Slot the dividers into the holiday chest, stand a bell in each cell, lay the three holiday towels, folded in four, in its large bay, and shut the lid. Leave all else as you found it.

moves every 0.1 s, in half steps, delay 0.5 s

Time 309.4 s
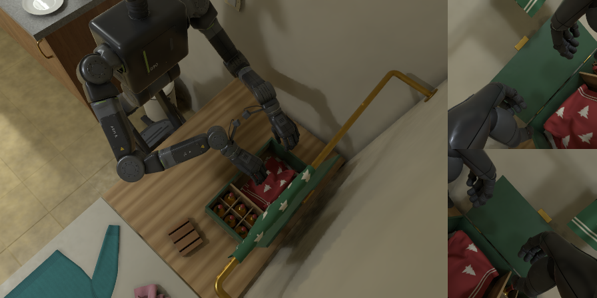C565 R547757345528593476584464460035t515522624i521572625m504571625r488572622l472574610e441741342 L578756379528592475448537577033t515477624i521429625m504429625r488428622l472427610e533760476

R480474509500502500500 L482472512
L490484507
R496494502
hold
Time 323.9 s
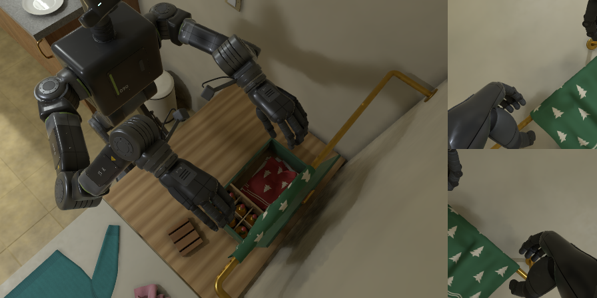C565 R511652284541584465571446455050t515515624i521580625m504580626r487579621l472581610e425684306 L550650327542583464446555563050t515485624i521421626m504420626r487420622l472418609e527679415

hold
hold
hold
R500498504
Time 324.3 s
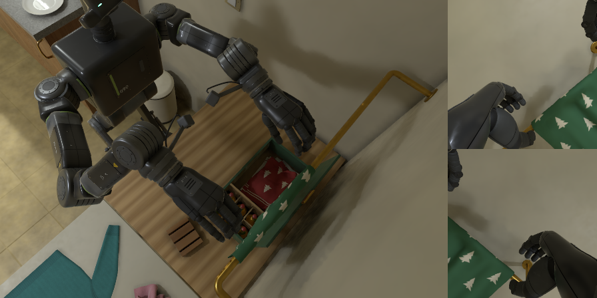C565 R513650281541584465571446455050t515515624i521580625m504580626r487579621l472581610e426683306 L552649324542583463446556563050t515485624i521421626m504420626r487420622l472418609e526678414

R499498507
L501498506
hold
hold
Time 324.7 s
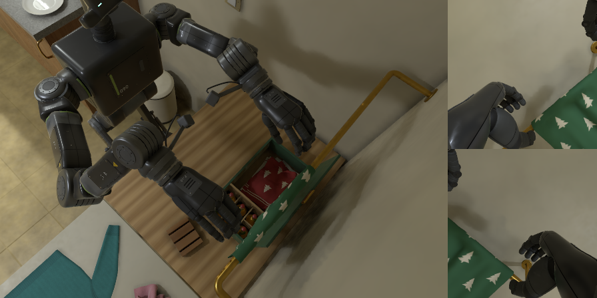C565 R513650281542583464570445454050t515515624i521580625m504580626r487579621l472581610e426683306 L552649324542583463446556563050t515485624i521421626m504420626r487420622l472418609e526678414

hold
R505504497 L504504498
R513514491 L511512492
R523524483 L521520484
R527526479 L525524480498500501500
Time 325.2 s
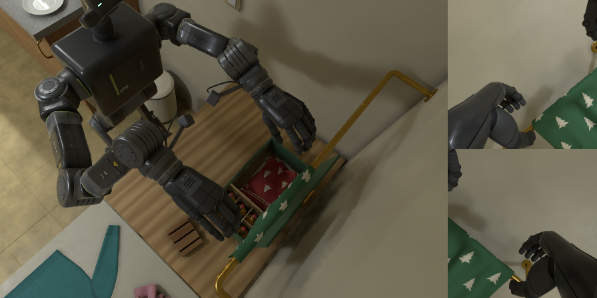C565 R513650281542583464570445454050t515515624i521580625m504580626r487579621l472581610e426683306 L552649324542583463446556563050t515485624i521421626m504420626r487420622l472418609e527678414

R526528477 L527528479
R525528480 L527526479
R519520485497498499500 L519518485
R511510492 L511510492
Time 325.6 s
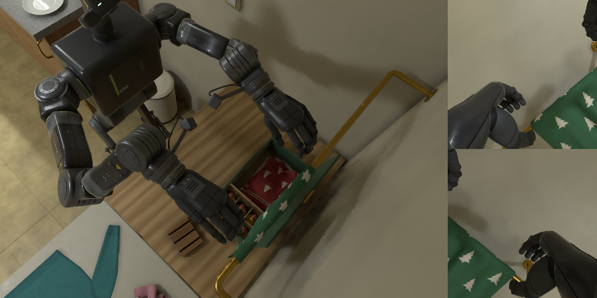C565 R515653279542584464570445454050t515515624i521580625m504580626r487579621l472581610e427685306 L555651322542583463446556563050t515485624i521421626m504420626r487420622l472418609e526679414

hold
R499500503
L498498505
R500498504
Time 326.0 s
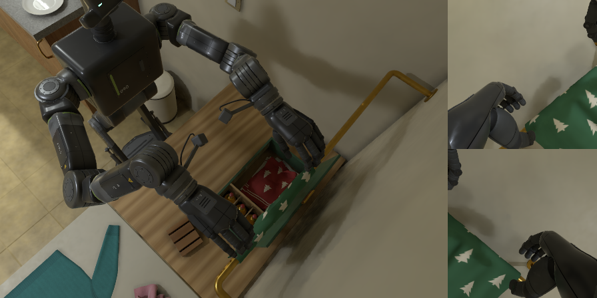C565 R521659274542583464571445455050t515515624i521580625m504580626r487579621l472581610e429687307 L560657317542583463446556563050t515485624i521421626m504420626r487420622l472418609e525682412

hold
hold
hold
R501500502 L501502502
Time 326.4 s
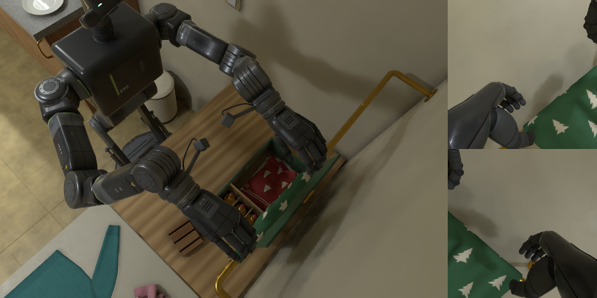C565 R521660273542583464571445455050t515515624i521580625m504580626r487579621l472581610e429688307 L560657317542583463446556563050t515485624i521421626m504420626r487420622l472418609e525682412

R503502501 L503504501
R504506500 L503508501
R504506500 L503508501
R504506498 L503508501
R504506498 L503506501
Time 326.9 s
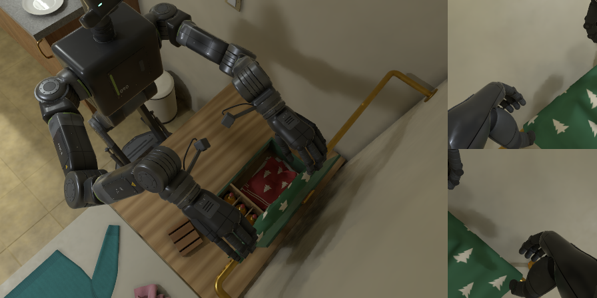C565 R521660273542583464571445455050t515515624i521580625m504580626r487579621l472581610e429688307 L561658317542583463446556563050t515485624i521421626m504420626r487420622l472418609e525682412

R504506500502502499500 L503508501
R504506500 L502508499
R504506500500500500500 L504508498
R504506500 L504508498
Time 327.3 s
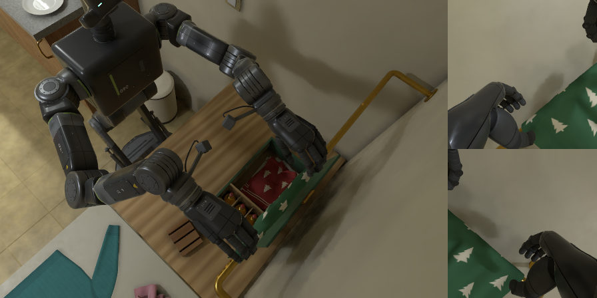C565 R522662272542583464571445455050t515515624i521580625m504580626r487579621l472581610e429689307 L562660316542583463446556563050t515485624i521421626m504420626r487420622l472418609e526684412

R504506500 L504508498
R504506500 L502508499
R504508500 L502508499
R504508500 L504508498
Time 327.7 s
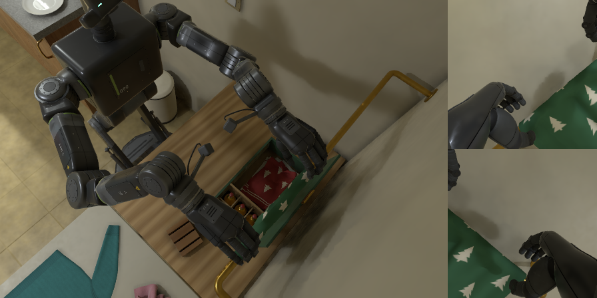C565 R523663271542583464570445454050t515515624i521580625m504580626r487579621l472581610e430690307 L562662315542583463446556563050t515485624i521421626m504420626r487420622l472418609e526685412

R504506500 L504506500
R504506500 L504506500
R504506500 L504508500
R504508498 L503508501
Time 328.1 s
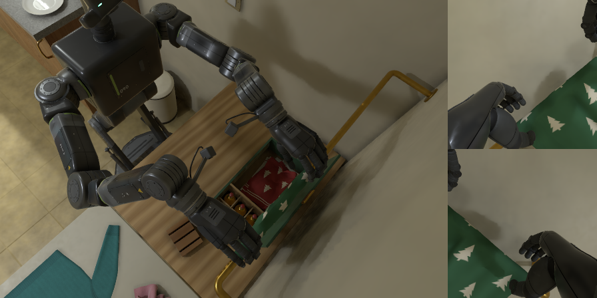C565 R525665270542583464570445455050t515515624i521580625m504580626r487579621l472581610e430691307 L563664314542583463446556563050t515485624i521421626m504420626r487420622l472418609e526686411

R504506498 L503508501
R502506499 L503506501
R503504501 L503506501
hold
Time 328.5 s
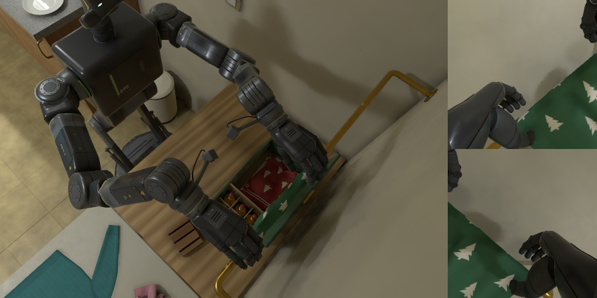C565 R526667270542583464570445455050t515515624i521580625m504580626r487579621l472581610e430692308 L564666313542583463446556563050t515485624i521421626m504420626r487420622l472418609e525687411

hold
hold
Rt500505500i500496500m500495499r500496500l500497500 Lt500495500i500505500m500505500r500505500l501503500
Ri500495500r500495500 Ll501504500
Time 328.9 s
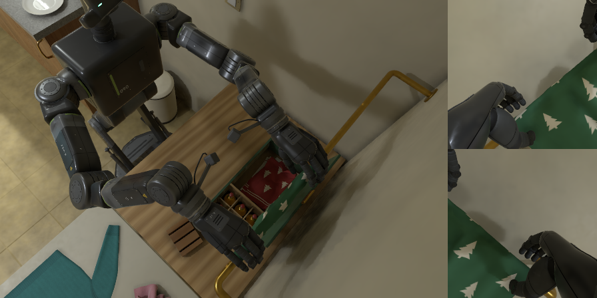C565 R527669269542583464570445455050t515515624i521580625m504580626r487579621l472581610e431692308 L565668312542583463446556563050t515485624i521421626m504420626r487420622l472418609e526688411

Rt500505500m500495500r500495500l500496500 Lt500495500i500505500m500506500r500506500
Rt500504500i500496500m500496500r500495500l500496500 Lt500496500i500506500m500506500r500506500l500503500
Rt500504500i500496500m500496500r500495500 Lt500496500i500506500m500506500r500506500l500503500
Ri500496500m500495500r500495500l500496500 Lt500496500i500506500m500506500r500506500l500503500
Rt500504500i500496500m500496500r500495500l500496500 Lt500496500i500506500m500506500r500506500l500504500
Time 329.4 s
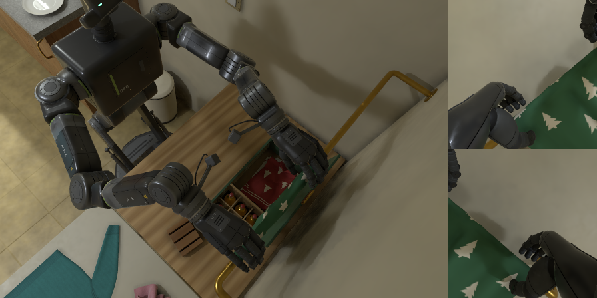C565 R527670269542583464570445455046t515517624i521578625m504577625r487578622l472580610e431693308 L565668312542583463446556563046t515484625i521423626m504423626r487423622l472420610e526688411

Rt500504500i500496500m500496500r500495500l500496500 Lt500495500i500506500m500506500r500506500
Rt500504500i500496500m500495500r500495500l500495500 Lt500495500i500506500m500506500r500506500l500504500
Rt500504500i500496500r500495500l500495500 Lt500495500i500507500m500506500r500506500l500504500
Rt500504500i500496500m500496500r500495500l500494500 Lt500495500i500508499m500507499r500506500l500504500
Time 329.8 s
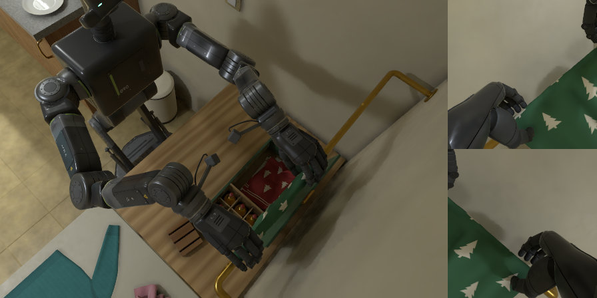C565 R527670269542583464570445455036t515522624i521572625m504572625r487571622l472575610e431693308 L565668312542583463446556563033t515478625i521430626m504430626r487430622l473424609e526688411

Rt500504500i500496500m500495500r500495500l501494500 Lt500495500i500509499m500508499r500506499l500505500
Rt500505500i500496500r500495500l501494500 Lt500495500i500505499m500506499r500507499l500505500
Rt500505500i500496500m500495500r500495500l500494500 Lt500493499m500503498r501507499l500505500
Rt500506499i500496500m500495500r500495500l500494500 Lt500492499r501503499l500506500
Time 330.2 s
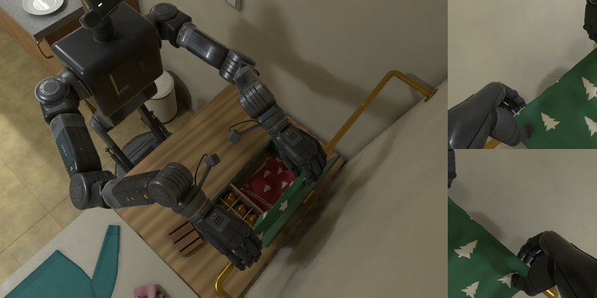C565 R527670269542583464570445455026t515526624i521567625m504566625r488565622l472570610e431693308 L565668312542583463446556563023t515473625i521434626m504436626r487437622l473428609e526688411

Rt500505499i500495500m500495500r500494500l500494500 Lt500494499i499508498m501506498r501504498l500508500
Rt500503499i500494500m500494499r500493499l500494500 Lt500490497i499511497m501507498r501505498l500510500
Ri500493500m500493499r500495499l500494500 Lt501488497i499512497m501508498
R497500504i500492499m501497499r501498499l500494499 Lt501488496m500508497r500504498
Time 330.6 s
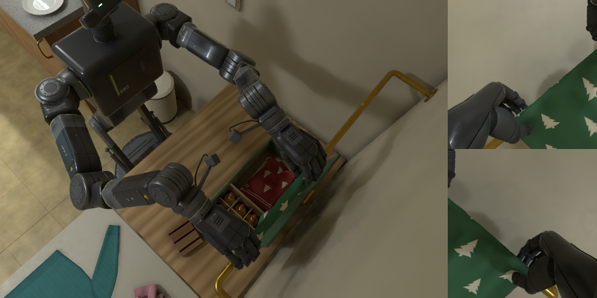C565 R527670269542583464570445455019t515528625i521563625m504561625r487559622l473563610e431693308 L565668312542582462446556563019t515471625i522436627m503438627r487440623l472434610e526688411

Rt500507499i499495499m501497499r501496499l500499499
Rt500512498i499493498m501495498r501496498
Rt501515497i499491497l500501500
Rm500494498 Lr501503499
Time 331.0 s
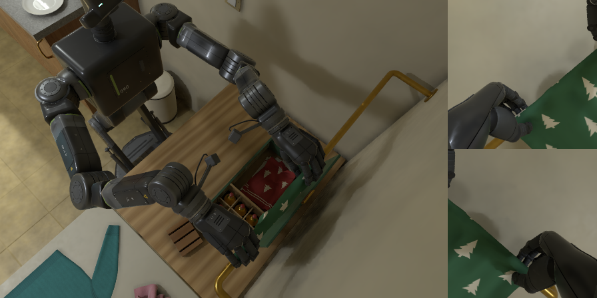C565 R527669268542583464570445455018t515527625i522561626m503559626r487557623l472555610e431692308 L565668312542582462446556563018t515470625i521436627m504438627r487440623l472444610e526688411

Rm500493497
hold
Rr501496498l500499500
hold
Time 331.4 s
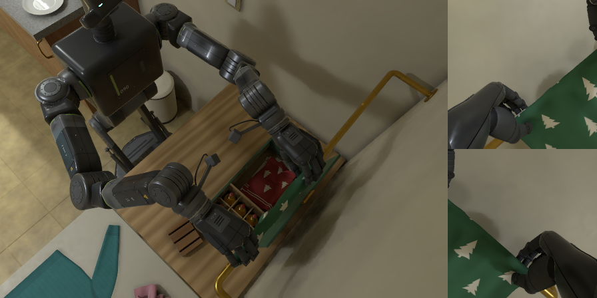C565 R527669268542583464570445455018t515527625i521560627m504559627r487557623l472553609e431692308 L565668312542582462446556563018t515470625i521436627m503438627r487440622l472446610e526688411

Ri499490497
Rr500497499
hold
hold
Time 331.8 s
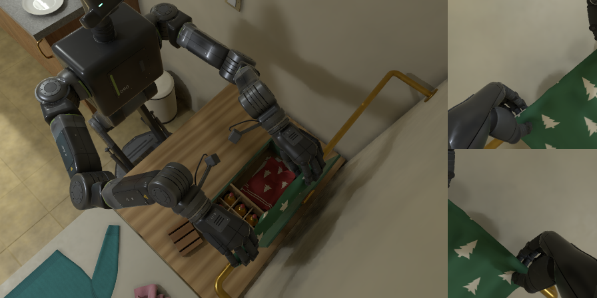C565 R527669268542583464570445455017t515528625i521560627m504559627r487557623l472552609e431692308 L565668312542582462446556563018t516470625i521436627m503438627r487440622l472446610e526688411

hold
hold
hold
hold
hold
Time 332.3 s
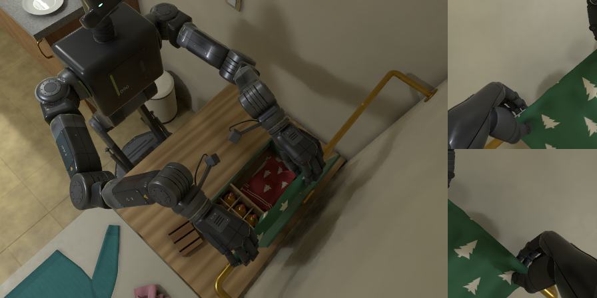C565 R527669268542583464570445455017t515528625i521560627m504559627r487557623l472551609e431692308 L565668312542582462446556563018t516469625i521436627m503438627r487440622l472446610e526688411

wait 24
R496498505t501516496i499489496r501496498 L495500507t500487497i500512497
R494496506t501517495 L495498507t500486496i500513496m501508497
R493494508 L493496508
R491490509r500497499 L493494508t500486496i499513496
R490488510 L491492509m500509497
R489486513 L490490510
R489484513m501492497 L491488512
R491484512 L491490512
R493490508t500513497r501497499 L495496507t500495499i500507498m501505498
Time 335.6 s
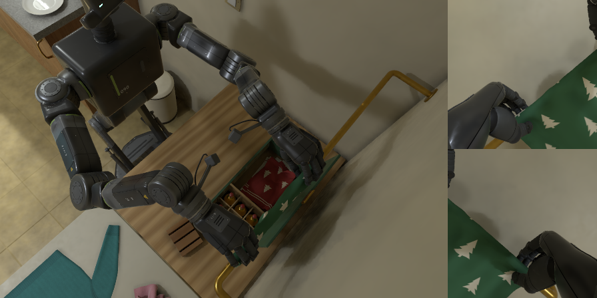C565 R527669269542583464570445455017t516528625i521561627m504560627r487558622l472551609e430692307 L565667312542583463446556563017t516469625i522436627m504437627r487440622l472446610e526688411

R501498502 L499500503t500499500i500504499
R503498501t500505499 L500498500t500497499m500502499
R499496503t500506498 L499496503t500495498i499505498l500501500
R496494505i500495499m500498499 L496494505t500494498i499506498m500503499r500501500
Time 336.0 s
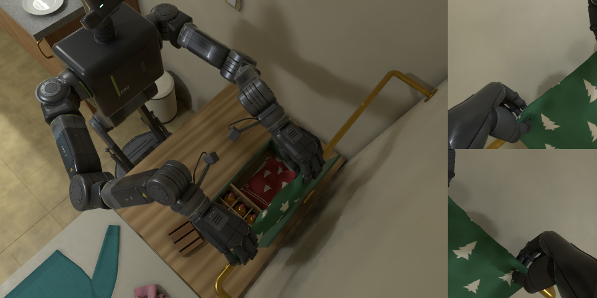C565 R525667270542583464570445455008t516535623i520558626m504557626r487555622l472551609e430691307 L564665313542582462446556562003t516461623i521443625m504442626r488443621l472446610e526687412

R496492505 L497490506t500494498
R494490506m500497499 L495488507
R495488507i500494498l500499500 L496490509
R495488507t500507498 L495492507r500501500
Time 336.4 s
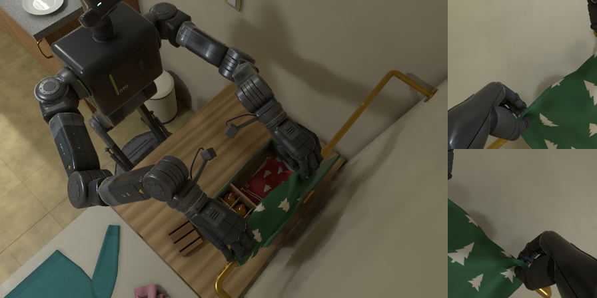C565 R525666271542583464570445455000t516539623i520554625m504554625r488553621l472551609e430691308 L563665314542583463446556563001t516460623i521444625m504444625r488443621l472446610e526686411

R495490507 L497492506
Rm500497499
L498496505
Lr500501500
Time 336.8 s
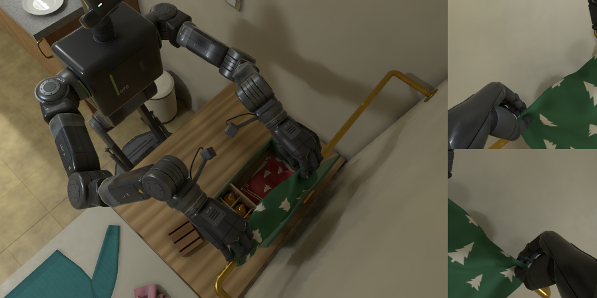C565 R524665271542583464570445455000t516539623i521553625m504553625r488553621l472551609e430690307 L563664314542583463446556563000t516460623i520445625m504445625r488444621l472447610e526686412

Rl501499500
hold
hold
Lr500501500
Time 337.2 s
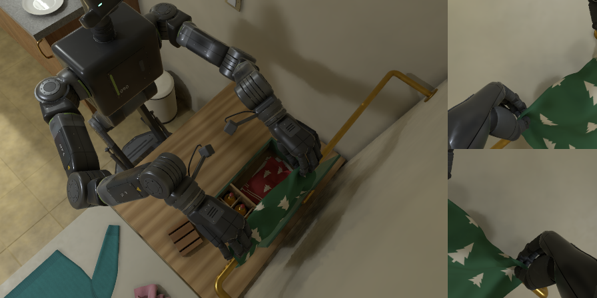C565 R524664271542583464570445455000t516539623i521553625m504553625r488553621l472550609e430690307 L562663315542583463446556563000t516460623i520445625m504445625r488445621l472447610e526685412

hold
hold
hold
Lr500501500
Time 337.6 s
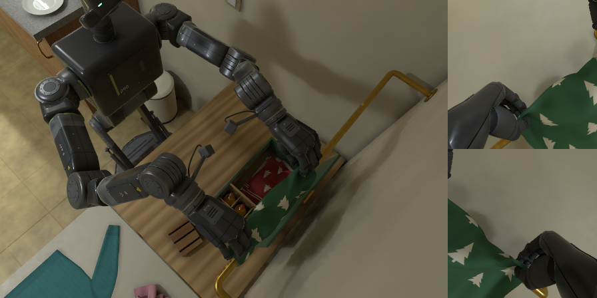C565 R524664271542583464570445455000t516539623i521553625m504553625r488553621l473550609e430690307 L562663315542583463446556563000t516460623i520445625m504445625r488446621l472447610e526686412

hold
hold
hold
R498496505 L497496504r500501500
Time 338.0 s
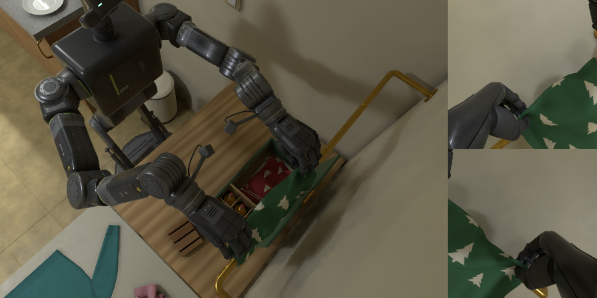C565 R524664271542583464570445455000t516539623i521553625m504553625r488553621l473549609e430690307 L562663315542583463446556563000t516460623i520445625m504445625r488447621l472447610e526686412

R495488507t501516494i499489496m500495498r500499499 L493486508t501486494i500509496m500504498r500502499
R491476512t503526488i499484493m500492496r500497499 L488476511t503475488i499515493m500507496r500503499e499484503
R486464517500502500500t504529485i498482491m501491495 L485464515t503473486i499517492m500508496r500503499e499472503
R484456520t503529485i497481491m501491495 L484456517t503473486
R481454519i493483492m501491496r500499500 L481452519501500497500r500502499l500501500
